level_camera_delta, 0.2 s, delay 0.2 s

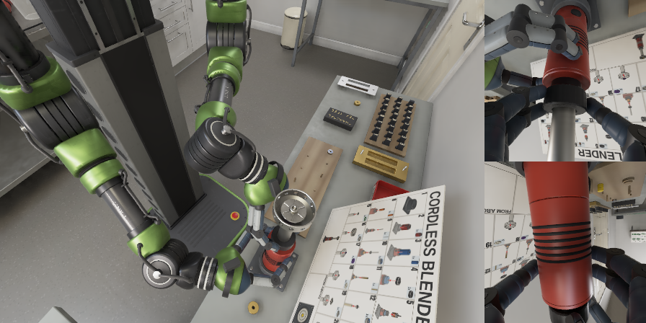R 79 534 172, 88 14 46, -47 1 89, 53, tips 0 -36 145, 12 35 146, -12 35 146. L 83 475 178, 33 76 -56, 86 0 51, 41, tips 0 29 145, 12 -29 146, -12 -28 146. Base. Camera 1434, 0 79 61, 100 0 0

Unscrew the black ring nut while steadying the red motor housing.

R499500501500527499485t500517497i500486497m500485498 L498500499501450500485t500485496i500512497m500512497 B500500500
